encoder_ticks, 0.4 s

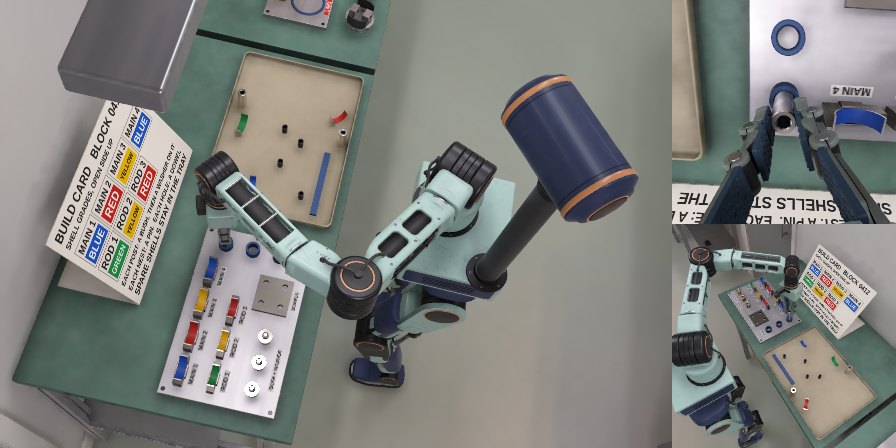R joints -67 81 -87 103 -99 -85 125, 500 140 93, -1 -1 -100, -33 94 0, 21. Torso joints 432. Base. Camera 256 789 1641, 0 -43 -90, -97 -21 10
1284,2973,1061,3220,927,1077,3476,21,432,0,0,2048

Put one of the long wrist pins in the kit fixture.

1283,2975,1064,3220,929,1079,3477,0,432,0,0,2048
